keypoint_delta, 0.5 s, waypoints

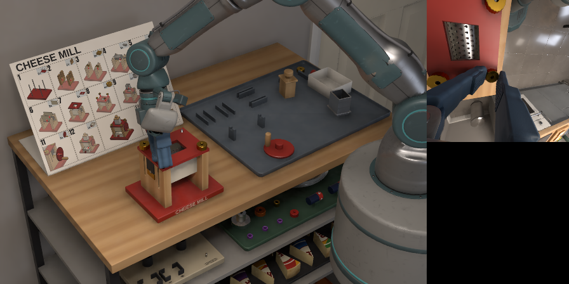R -106 1007 1301, 13 94 -31, 38 -34 -86, 24. Base. Camera 1165, 0 59 81, 100 -1 0

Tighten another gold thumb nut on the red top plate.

R504512502504491476482506515 B500500500
